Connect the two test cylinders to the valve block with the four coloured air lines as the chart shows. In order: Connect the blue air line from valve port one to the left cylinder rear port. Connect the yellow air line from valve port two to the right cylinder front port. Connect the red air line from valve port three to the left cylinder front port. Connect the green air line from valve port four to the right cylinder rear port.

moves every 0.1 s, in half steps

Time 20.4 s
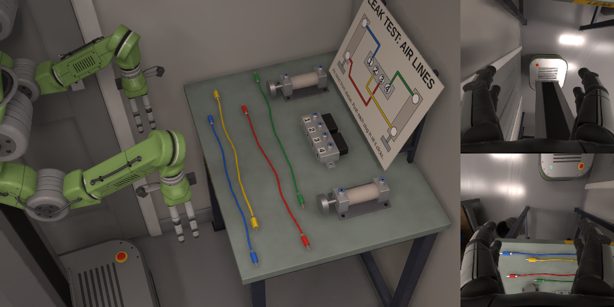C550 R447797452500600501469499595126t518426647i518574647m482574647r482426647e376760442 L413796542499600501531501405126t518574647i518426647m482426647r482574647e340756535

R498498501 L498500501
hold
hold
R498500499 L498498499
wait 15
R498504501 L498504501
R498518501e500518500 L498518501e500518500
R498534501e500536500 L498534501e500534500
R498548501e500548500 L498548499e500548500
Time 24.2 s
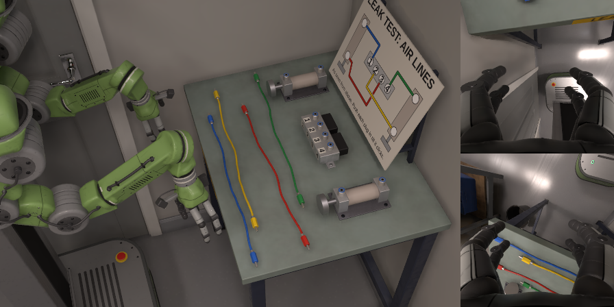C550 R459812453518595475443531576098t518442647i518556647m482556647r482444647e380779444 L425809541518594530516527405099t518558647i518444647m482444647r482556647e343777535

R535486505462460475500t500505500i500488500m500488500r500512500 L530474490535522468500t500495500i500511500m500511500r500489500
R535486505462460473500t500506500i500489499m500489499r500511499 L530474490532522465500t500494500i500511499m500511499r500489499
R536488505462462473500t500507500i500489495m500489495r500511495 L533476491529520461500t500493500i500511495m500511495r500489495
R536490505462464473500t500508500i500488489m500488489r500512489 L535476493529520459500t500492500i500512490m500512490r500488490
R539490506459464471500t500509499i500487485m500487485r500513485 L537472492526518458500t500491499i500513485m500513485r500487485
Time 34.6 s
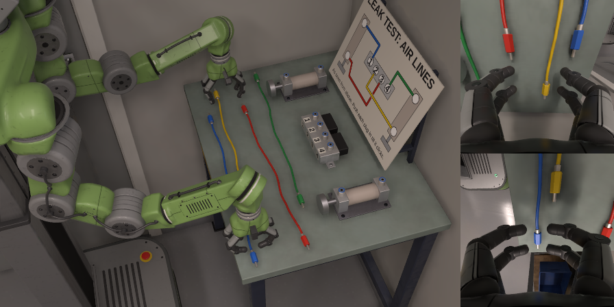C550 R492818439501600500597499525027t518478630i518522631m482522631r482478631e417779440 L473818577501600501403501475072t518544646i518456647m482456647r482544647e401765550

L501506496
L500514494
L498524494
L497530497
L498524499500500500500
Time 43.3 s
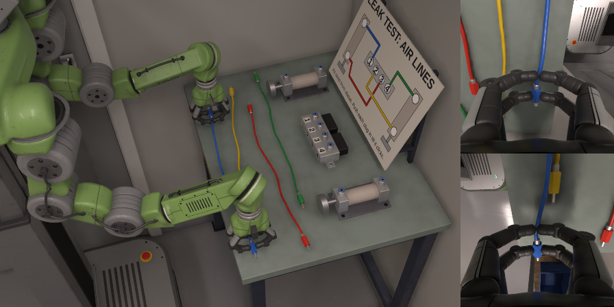C550 R492819440501600499597499524000t518492630i518507630m482513629r482487629e417778441 L463819551501600500403501476000t518509630i518494630m482486630r482512628e388767540

B508499499
B509499499
B510499499
B510500499
B509499499
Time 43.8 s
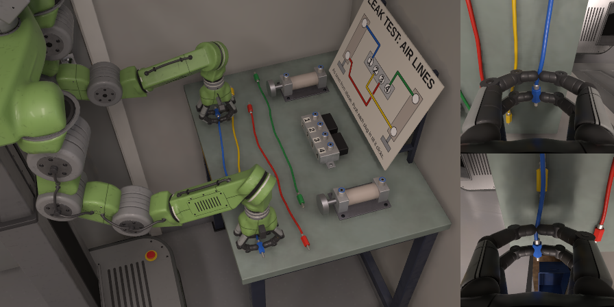C550 R498820441501600499597499524000t518492630i518507630m482513629r482487629e422778441 L469819552500600500403500476000t518509630i518494630m482486630r482512628e393767540

B507499499
B506500499
L498498499
hold
Rm500475482r500525483
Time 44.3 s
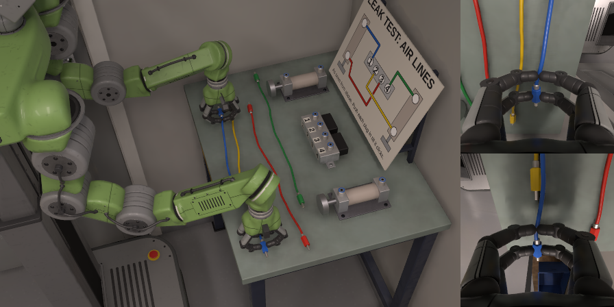C550 R499820441501600499597499524000t518492630i518507630m482513629r482487629e424778441 L471819552500600500403500477000t518509630i518494630m482486630r482512628e395767541

hold
hold
Rt500517487
hold
hold
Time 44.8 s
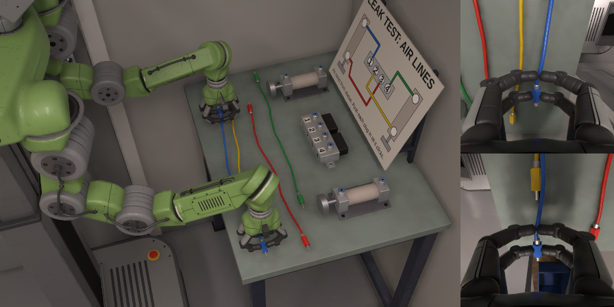C550 R499819441501600499597499524000t518492630i518507630m482513630r482487629e424778441 L471819552500600500403500477000t519509630i518494630m482486630r482512628e395767541

hold
R512486513505504497500i500474480 L515486509498496494500
R529472530511508493500 L536472517498488486500
R535462545521514486500 L546466527495480474500
R534462557532520479500 L547468529493474465500
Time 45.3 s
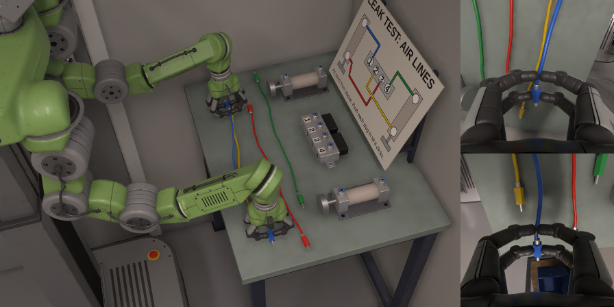C550 R505814448508599510598491516000t518492630i518507630m482513630r482487629e426776442 L479814556513599498406512467000t519509630i518494630m482486630r482512628e397767542

R531462564538522478500 L546468531492470461500
R531462570539522477500 L545468529489468459500
R531466579542522479500 L547468531485468460500
R531470587545522482500 L552468534483470459500
R535470592543520484500 L560468538483472459500
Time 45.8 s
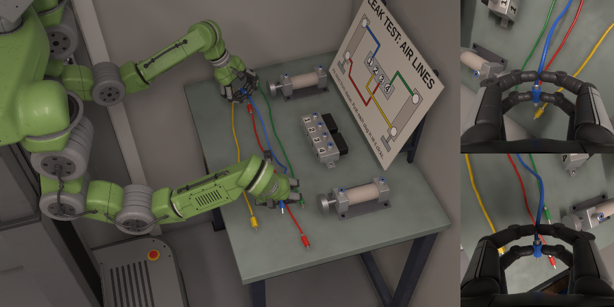C550 R515805469530587540596473489000t518492630i518507630m482513630r482487629e424778442 L493806564547588495428535440000t519509630i518494630m482486630r482512628e394771544

R535470592542520485500 L564468539481472460500
R533470593542518485500 L566466538477474461500
R529472594544516486500 L565466541475474459500
R529472594544514486500 L565466541475476459500i500526479
R529474596544514488500 L565468541473478460500
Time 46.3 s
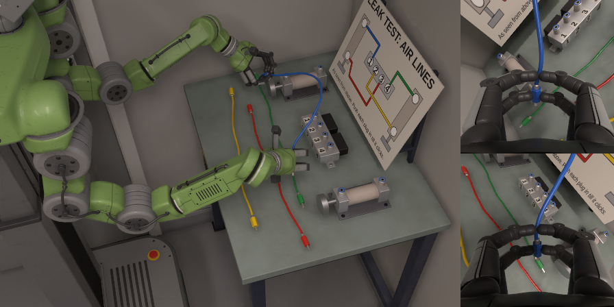C550 R524797494545563563589471464000t518492630i518507630m482512630r482487629e422782445 L511798575575566492457540419000t519509630i518494630m482486630r482511628e396774548

R531476595543514489500 L564472539473480460500
R531480593545512490500 L564476537471480460500
R531484593547510490500 L566480536469484461500r500477484
R530488591547510492500 L563482535467486461500
R531494593549508491500i500474479 L563486533466488459500
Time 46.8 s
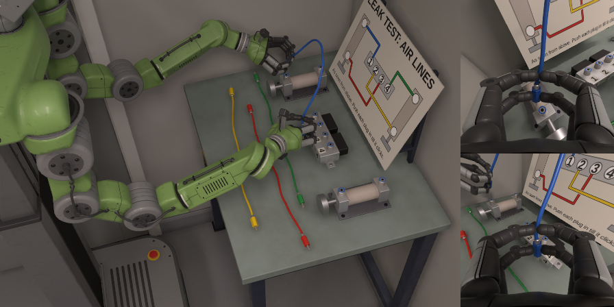C550 R533791519556531577583484447000t518492630i518507630m482512630r482487629e424786449 L530792584593535491481525405000t519509630i518494630m482486630r482511628e403777553

R531502593549506491500 L560492532466490459500
R534510590547504492500 L560496530465492462500t500483487
R536518588542504493500 L562500529466492464500
R535526576528504495500 L563512527474494472500m500526481
R528530561512502499500 L561522519483498482500
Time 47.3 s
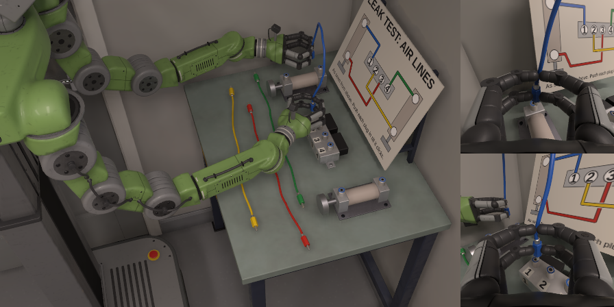C550 R542795542559501581581499441000t518492630i518507630m482512630r482488629e433787458 L547792592600503491491502400000t519509630i518494630m482486630r482511628e415779561

R520528544504500499500 L548522510
R512524528 L532518502497498497500
R505514511 L514510496
hold
hold
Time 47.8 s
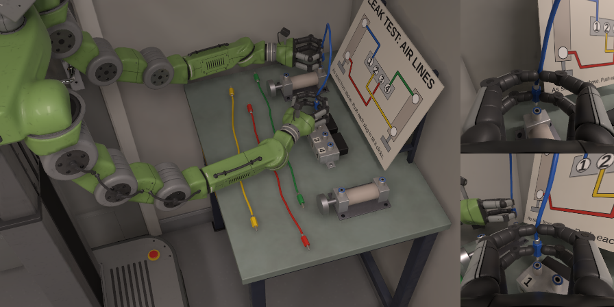C550 R545800547559501581581500441000t518492630i518507630m482512630r482488629e439785463 L553796593600500491491500400000t519509630i518494630m482486630r482511628e424776564

hold
Rm500475482 L499498498
hold
R498500499498500501500 L497500497
R495504497497500503500 L495506495
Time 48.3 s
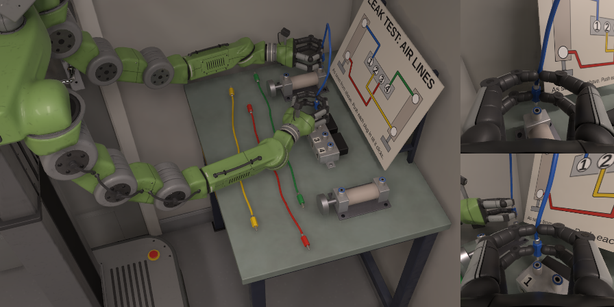C550 R545800547559502581581499441000t518492630i518507630m482512630r482487629e439785463 L553796593600501492492499400000t519509630i518494630m482486630r482511628e424776564

R495508497497500503500 L494510493
R495514497 L497512495
R498516499498500501500 L499516496
R498520499 L499518498
R498520499 L499522498
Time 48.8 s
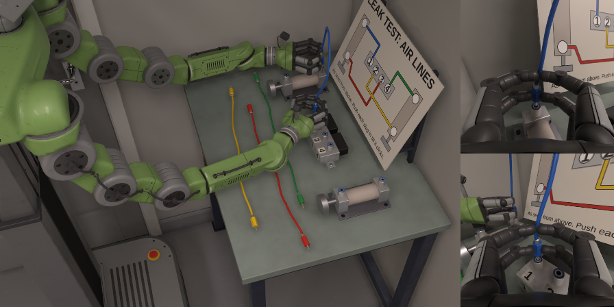C550 R544803547559503581581499441000t518492630i518507630m482513630r482487629e440785463 L553799593600500491491500400000t519509630i518494630m482486630r482511628e425776564

R498528499 L499532498
R500530500 L499538498501500502500
R502532499 L498544499
R501536502 L498548501
R501538502 L498550501
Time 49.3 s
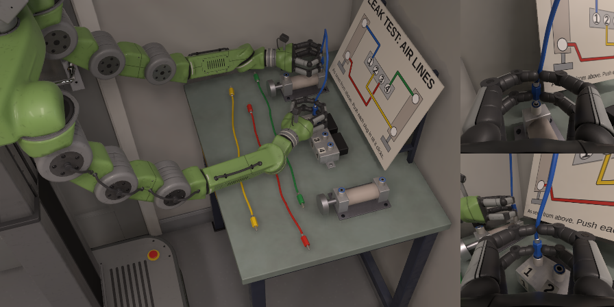C550 R544805547559502581581498441000t518492630i518507630m482513630r482487629e442784464 L553800593600498491491501400000t519509630i518494630m482486630r482511629e428774566

R501540502 L498550501r500476483
Rt500518487m500474481r500525482
R501526502 L498544501
R501518502 L499534498
R501510502i500473479 L501528498
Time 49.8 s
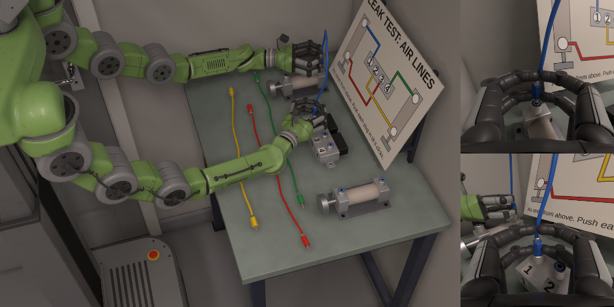C550 R544806547559503581581499441000t518492631i518507630m482513630r482488629e441784464 L553801593600499491491501400000t519509630i518494630m482487630r482512629e428774566

R501504502r500526482 L499522498
R501502502 L499518498
Ri500473478
hold
Lt499482487
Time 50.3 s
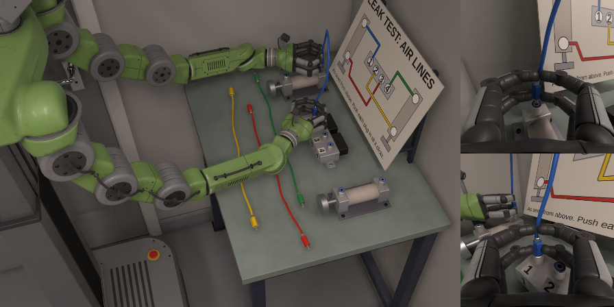C550 R544806547559504581581499441000t518492631i518507631m482513630r482488629e440785463 L553801593600500492492500400000t519509630i518494630m482487630r482512629e427775565

hold
hold
hold
L495520497
Lt501482487
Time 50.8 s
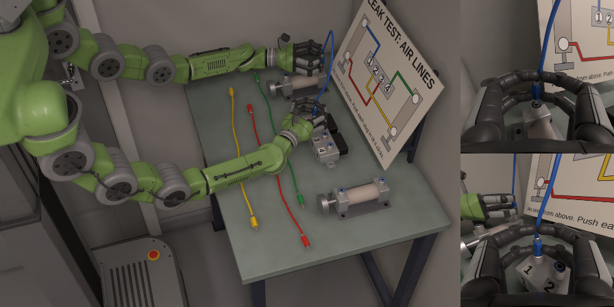C550 R544806547559504581581499441000t518492631i518507631m482513630r482488629e440785463 L553800593600500492492501400000t518509630i518494631m482486630r482512629e427775565

hold
hold
hold
hold
Li500526478
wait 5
L496534499
L496546499
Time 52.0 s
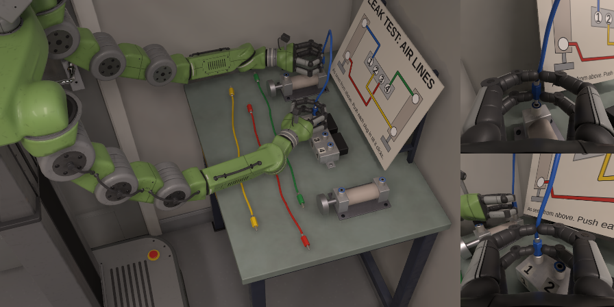C550 R544806547559504581581499441000t518492631i518507631m482513630r482488630e440785463 L553800593600499491491501400000t518509630i518494631m482487630r482512629e427775565

L493552498
Rt500518486m500473480 L493556496
Lm500526482
R503502503i500472478 L491552496
L489540499i500526477
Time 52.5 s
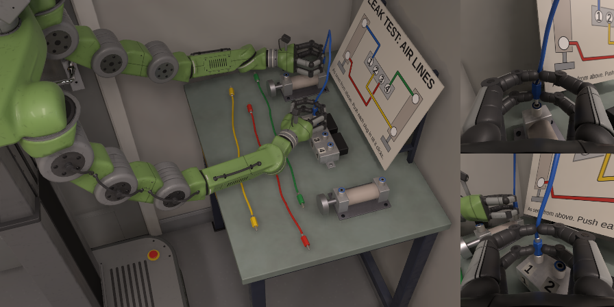C550 R544806547559503581581499441000t518492631i518507631m482513631r482488630e441785463 L554801593600498491491501400000t519509631i518494631m482487630r482512629e429772567

L489530499
L491522496r500475482
L491518496
L491516496
Lm500527481
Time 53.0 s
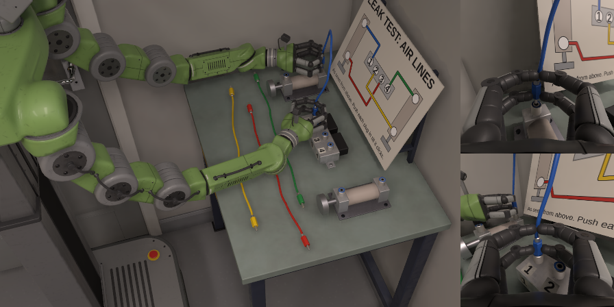C550 R544806547559504581581499441000t518492631i518507631m482513631r482488630e440785463 L553801593600500492492501400000t519509631i518494631m482486630r482511630e427775565

hold
hold
R501496502 Li500526478
R501492502r500526481
Lt500481485
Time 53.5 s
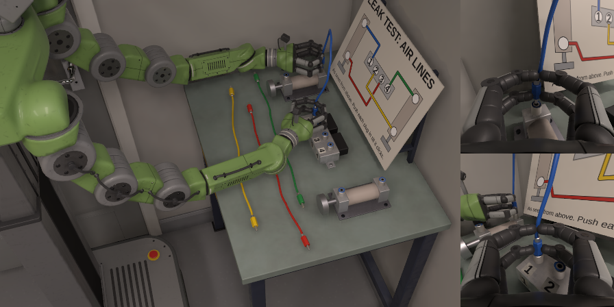C550 R544806547559505581581499441000t518492631i518507631m482513631r482488630e440785463 L553801593600499491492501400000t519509632i518494631m482487630r482512630e426775565

hold
hold
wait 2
L495508497
L495500497t500480484
Ri500472477 L495490497
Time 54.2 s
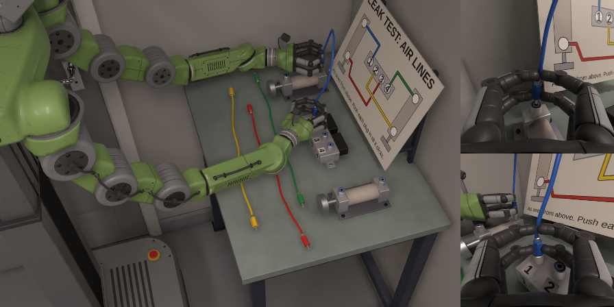C550 R544806547559504581581499441000t518492631i518508631m482513631r482488630e439785463 L553800593600500492492500400000t519510632i518494630m482487630r482512630e426776565

L493482498
R499492502 L495472497r500475481
L497474497
hold
L498494499
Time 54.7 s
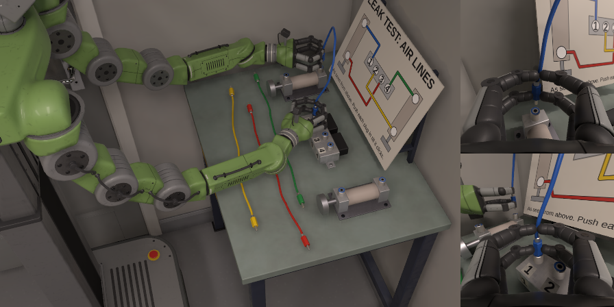C550 R544806547559505581581499441000t518492631i518508631m482513631r482488630e439786463 L553796592600500492492500400000t519510632i518495630m482487630r482511630e424777564

hold
hold
hold
L496506499
L494514500
L494518500
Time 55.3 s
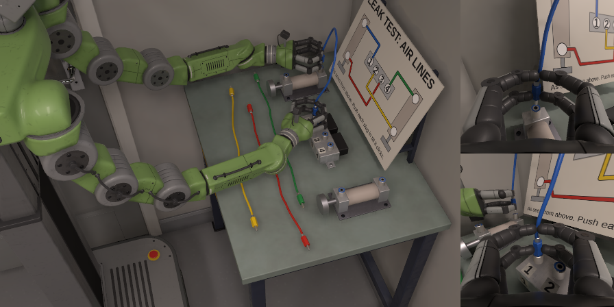C550 R544806547559505581581499441000t518492631i518508631m482513631r482488630e439786463 L553798593600500491491500400000t519510632i518495630m482486630r482511630e424777564

L496518499i500526478
L498516499
L498518499
L498520499
L497524497
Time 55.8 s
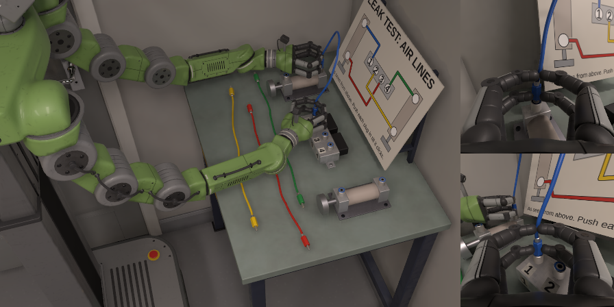C550 R544806547559505581581499441000t518492631i518508631m482513631r482488630e439785463 L553802593600500491491500400000t519510632i518495631m482487630r482512629e425776565

L497526497
L497530497
L496530499
L493532498r500474482
hold
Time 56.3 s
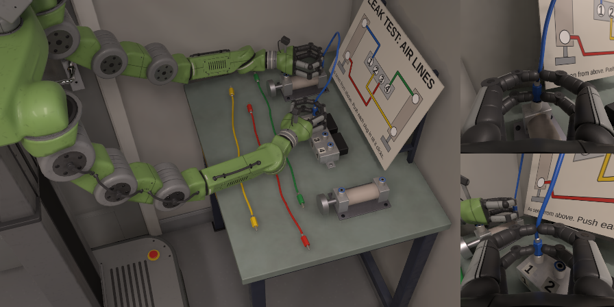C550 R544806547559504581581499441000t518492631i518508631m482513631r482488630e440785463 L553803593600500491491500400000t519510632i518495631m482487629r482513629e428774566

hold
L493524496
L491516496
L491510496
L491504498
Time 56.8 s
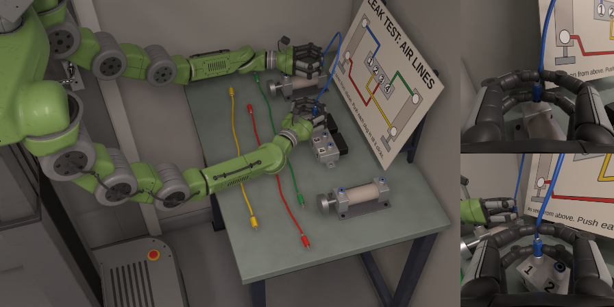C550 R544806547559504581581499441000t518492631i518508631m482513631r482488630e440785463 L553803593600501491491500400000t519510632i518495631m482487630r482512629e427775565

hold
hold
L493496498
L493492498
hold
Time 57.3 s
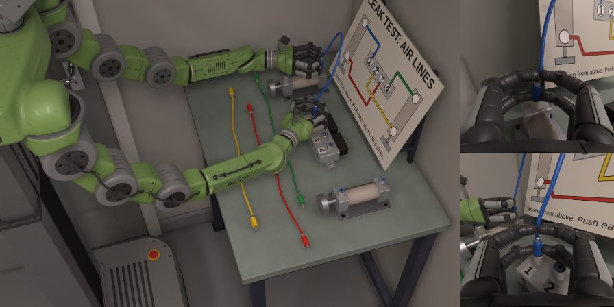C550 R544806547559505581581499441000t518492631i518507631m482513631r482488630e439786463 L553803593600501491491500400000t519510632i518495631m482487630r482512630e426776565

hold
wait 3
R498496499500500500500
hold
hold
hold
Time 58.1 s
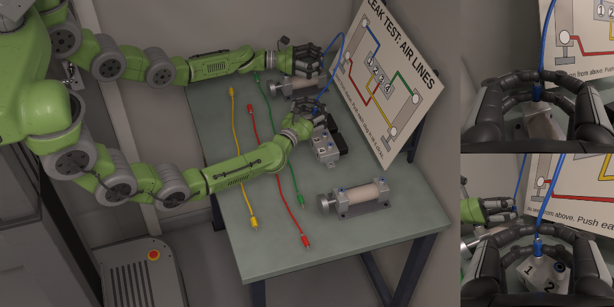C550 R544806547559505581581499441000t518492631i518507631m482513631r482488630e439786463 L553803593600501491491500400000t519510632i518495631m482487630r482512630e425776565

R498496499500500500500
hold
hold
hold
R498496499501500498500i500473478 Li500526479r500475482
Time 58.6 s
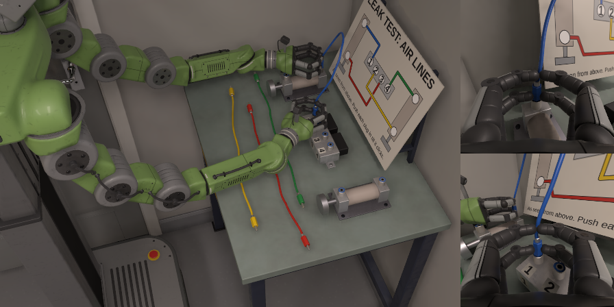C550 R544806547559506581581499441000t518492631i518507631m482513631r482488630e439785463 L553803593600501491491500400000t519510632i518495631m482487630r482512630e425776565

R496496499503500497500t500510490i500482486m500481487r500517488 L495496497t500488489i500516487m500518488r500483489
Rt500496497i500501496m500497496r500502497 Lt500502496i500497496m500503497r500498497
R495494497t500487500i500513499m500508499r500491500 L491496498t500512500i500485500m500492501r500509501
R489492490t500486501i500516500m500510500r500489501 L481494499t499513500i500483501m500490501r500511501
R482490480t500488501i500515501m500511501r500488502 L467490499t499511501i500485502m500489501r500511502
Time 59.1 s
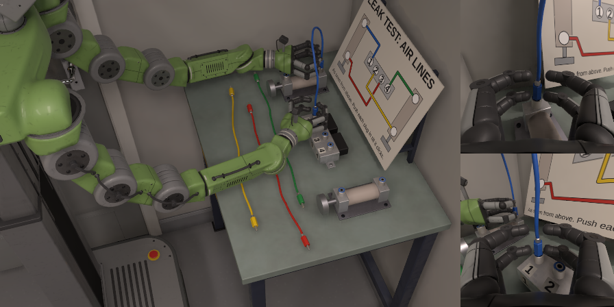C550 R543805546559504581581499441023t518479631i518518630m482519630r482481630e438786462 L551803593600501491491500400023t519521631i518482630m482480630r482519630e424777564

R472484464t500496500i500507501m500505501r500495501 L444484492505500503500t500503499i500493501m500495500r500505501
R463476448499500496500t500500499i500502500 L427474484510502508500i500498500m500499500
R451474430494494493500i500499500m500499500r500501500 L426474480521504517500r500499500
R444478422485486490500 L435480482532504529500
R443486418477478490500 L443490488538506533500m500501500
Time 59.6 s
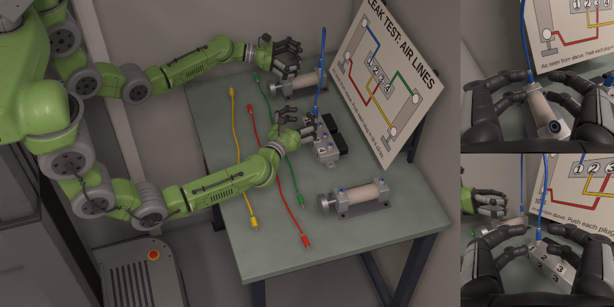C550 R533800533555506583583493445028t518478630i518522630m482522630r482478630e426792453 L536799590598515491489513401028t519522630i518478630m482478630r482522631e407784557

R443494418469474492500 L446496492538508535500
R444498420462474498500 L444502492538510535500
R444500422459476502500 L440502493536512536500
R445500426456478505500 L436502494534516536500
R446504429455480510500 L435502497535518538500
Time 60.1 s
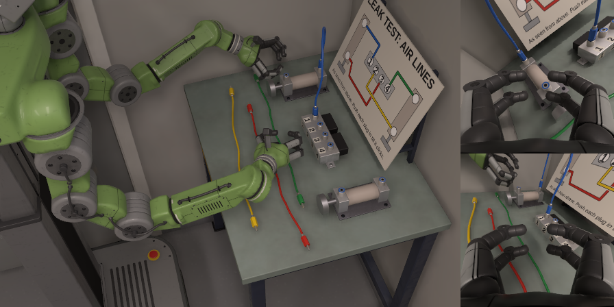C550 R517800511536537585593476471027t518478630i518522630m482522630r482478630e419791445 L518800588586550492469540414028t519522630i518478630m482478630r482522631e400782554

R449506433456482512500 L437508498533520539500
R452508434456484514500 L438510500533522537500
R455510438454484514500 L440512499531524537500
R457512441454484514500 L439510497529526538500
R458516445454486512500 L441512495525528539500
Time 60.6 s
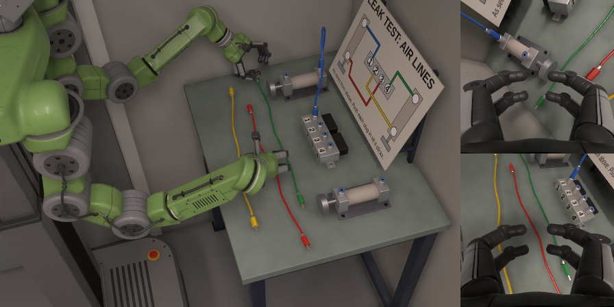C550 R506804495522568570597479490027t518478630i518522630m482522630r482478630e419787444 L503804588566575495442547433028t519522630i518478630m482478630r482522631e399778553

R459516447453486508500 L443512496525530539500
R461514453453486508500 L446514498523532539500
R463514456453486510500 L448514499521532540500
R469514461453486510500 L451516501517534541500
R472514464453484510500 L452518500515534542500
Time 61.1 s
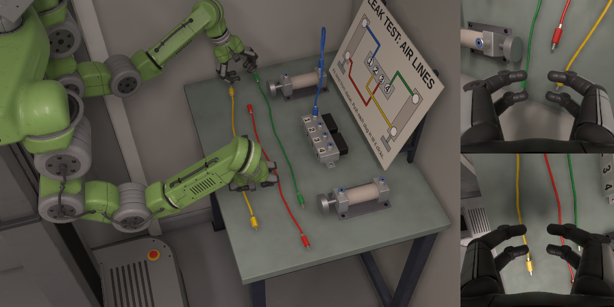C550 R496809481509593535599487510027t518478630i518522630m482522630r482478630e419781446 L487809588533594497412530464028t519522630i518478630m482478630r482522631e402773554

R475516467454486512500 L456518497513536540500
R475518467454486512500 L460520496510536539500
R473522468460488506500 L463522500509532535500
R475524469468492502500 L465524501506526530500
R479528477480496501500 L470526497503516518500
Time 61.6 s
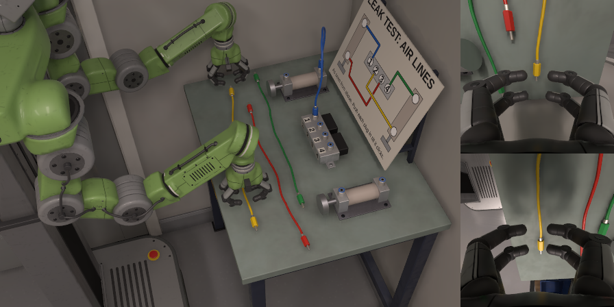C550 R489815472501600502598498522027t518478630i518522630m482522630r482478630e419778448 L477815588503600500400503491028t519522630i518478630m482478630r482522631e408769555

R485526483 L476526496500506508500
R492518492 L487518497501502504500
L494506500
L498500499500500500500
hold
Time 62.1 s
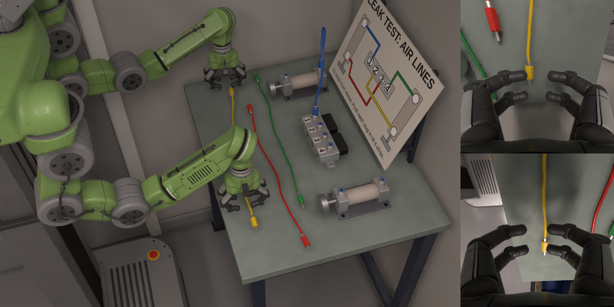C550 R488818471501600500598499522027t518478630i518522630m482522630r482478630e417780448 L475818588501600500400501493028t519522630i518478630m482478630r482522631e407770554

R498498499 B500499500
B503492501
B508482503
B510476505
B508481504
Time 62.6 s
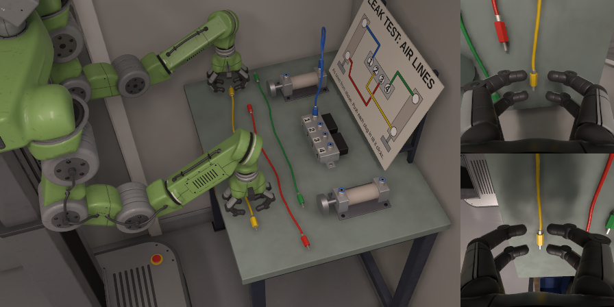C550 R493818466501600500597499523027t518478630i518522630m482522630r482478630e422780443 L478818583501600500400501492028t519522630i518478630m482478630r482522631e410770549

hold
hold
hold
L490500511
hold
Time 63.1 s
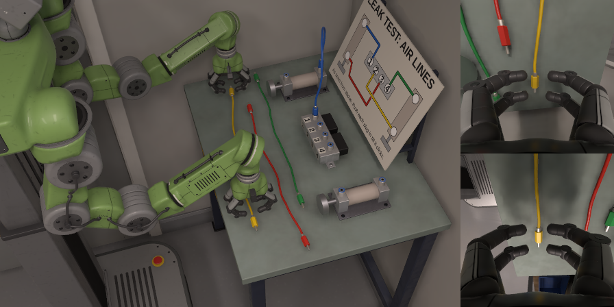C550 R493818466501600500597499523027t518478630i518522630m482522630r482478630e423780442 L478818583501600500400501491028t519522630i518478630m482478630r482522631e411770547

hold
hold
hold
hold
hold
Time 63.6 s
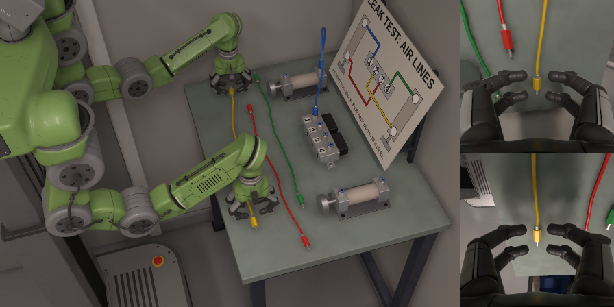C550 R494818465501600500597499523027t518478630i518522630m482522630r482478630e423780442 L479818582501600500400501492028t519522630i518478630m482478630r482522631e411770547

R495520505 L494520502
R498544507500502500500e494516500 L496542501
R499550502 L498546501
R499538498 L500536500
R498524499 L498524501
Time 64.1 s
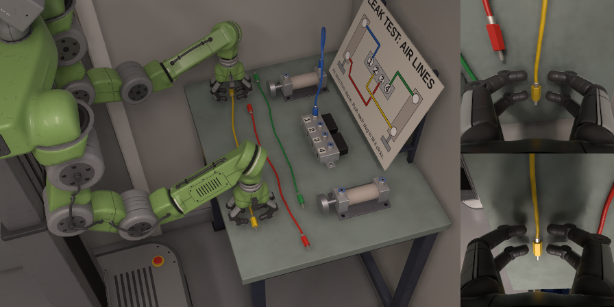C550 R493828466500600500598500522027t518478630i518522630m482522630r482478630e422783441 L479827582500600500400500492028t519522630i518478630m482478630r482522631e410774547

R498514499 L498516499
R498506499 L498506499
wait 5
L499500498
R499500498
hold
hold
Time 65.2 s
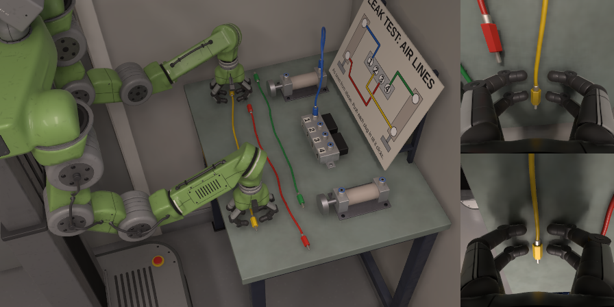C550 R493829465501600500598499522027t518478630i518522630m482522630r482478630e421784441 L479829582501600500400501492028t519522630i518478630m482478630r482521630e410775547

R498500499
Rt500502500i500498500m500498500r500502500 Lt500498500i500502500m500502500r500498500
Rt500504500i500495500m500495500r500505500 L499498498t500496500i500505500m500505500r500495500
Lt500496500
Rt500504500i500495500m500496500r500504500 L500498500t500496500i500505500m500505500r500495500
Ri500495500m500496500r500504500 Li500505500m500505500r500495500
Rt500503500m500496500r500504500 Lt500497500i500505500m500505500r500495500
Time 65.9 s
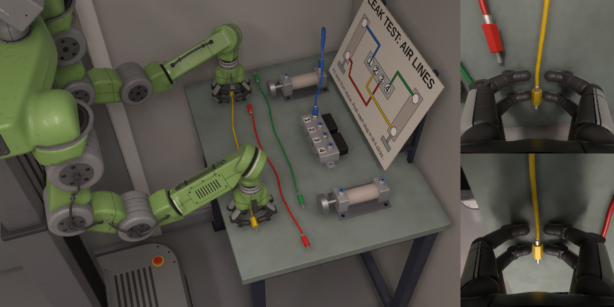C550 R493829465501600500598499522016t518483630i518516630m482517630r482483630e421785441 L479829582501600500400501492017t519517630i518484630m482484630r482516630e410775547

Rt500503500i500496500m500496500r500504500 Lt500497500i500505500m500505500r500495500
Rt500503500i500496500m500498500r500504500 Lt500497500i500505500m500499500r500501500
Rt500504500i500496500m500501500r500499500 Lt500496500i500505500
Rt500504500i500496500m500501500r500499500 Lt500496500i500505500
Rt500504500i500495500 Lt500496500i500505500
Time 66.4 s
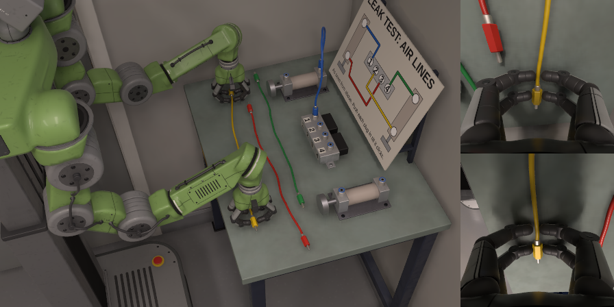C550 R493829465501600500598499522007t518487630i518511630m482515630r482485630e421784441 L479829582501600500400501492007t519513630i518490630m482484631r482515631e410775547

Rt500504500 Lt500496500i500505500
Ri500495500 Lt500496500i500505500
Rt500504500i500495500 Lt500496499i500506499
Rt500504500i500497500 L499502498t500497497i500507496m500506497r500494497
Rt500503497i500494496m500494497r500506497 Lt500489492i500517488m500517491r500483491
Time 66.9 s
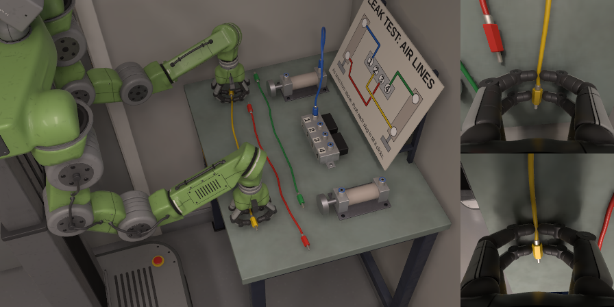C550 R493829465501600500598499522002t518490632i518508632m482516630r482484630e421784441 L479828582501600500400501492002t519510632i518493632m482485630r482515630e411775547

Rt500510492i500483488m500484491r500516491 Lt500483486i500525479m500525483r500475483
Rt500516487i500475480m500476484r500525484 Lt499482486i500526478m500525482r500475482
Rt500518487i500473479m500475483r500525483 L498500501t499484488i500524481m500522485r500477485
Rt500515489i500477482m500479487r500522486 Lt499485490i500522484m500520488r500480488
Ri500477483m500480488 Lt500485489i500523483m500521487r500479487
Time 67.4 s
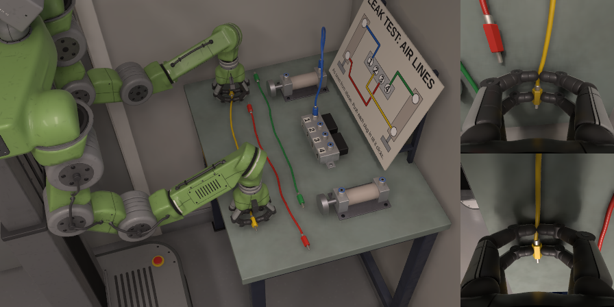C550 R493829465501600500598499522000t518492630i518507630m482512628r482487628e421784441 L479828582501600500400501492000t518510630i518494630m482488628r482512628e411775547

R496500501t500515489i500476482m500479487r500522486 L498500499t500484488i500523482r500478486
R496492501t500516488i500475481m500478486r500523485 L499490496t500483488i500524481m500522486
R499482502 L502476491t500483487i500525480m500523485r500477485
R505468503506504500500t500517487i500474479m500477484r500525483 L526452483499500496500t500482487m500524484r500476484
R509460502513508501500i500473479 L551440474496498491500i500526479m500524483r500476483
